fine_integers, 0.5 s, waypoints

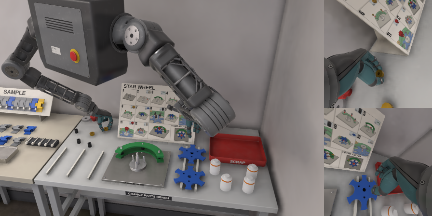R 348 -275 130, 0 0 -100, 100 0 0, 40, tips 15 19 125, 24 74 125, 6 74 125, -10 40 66. L 258 245 5, 1 0 -100, -98 20 -1, 22, tips 15 -26 124, 24 -62 126, 6 -64 125, -10 -40 66. Base. Camera -622 -822 860, 70 53 -48, 60 -80 0
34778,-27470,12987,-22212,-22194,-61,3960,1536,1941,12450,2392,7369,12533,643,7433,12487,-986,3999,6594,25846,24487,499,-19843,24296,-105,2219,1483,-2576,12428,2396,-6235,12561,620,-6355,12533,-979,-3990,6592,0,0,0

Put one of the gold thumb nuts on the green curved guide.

34788,-27420,12995,-22212,-22195,-64,4036,1539,1950,12452,2408,7418,12536,647,7484,12488,-991,4088,6557,23906,20691,7106,-19857,24310,18,719,1589,-3663,12254,2282,-5570,12375,651,-5976,12344,-978,-3994,6062,-28,47,-4
